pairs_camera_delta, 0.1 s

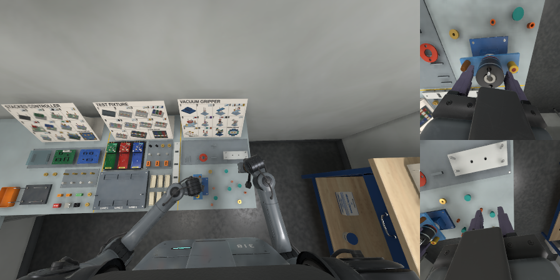R 195 172 811, 0 31 95, 100 -3 1, 35. L -77 276 831, 0 31 95, -23 92 -31, 70. Base. Camera 981, 0 -31 -95

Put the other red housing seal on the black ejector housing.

R: position x=+0 y=+0 z=+0 | L: position x=+1 y=-5 z=-15 | base forward=+0 left=+0 turn_left=+0.0
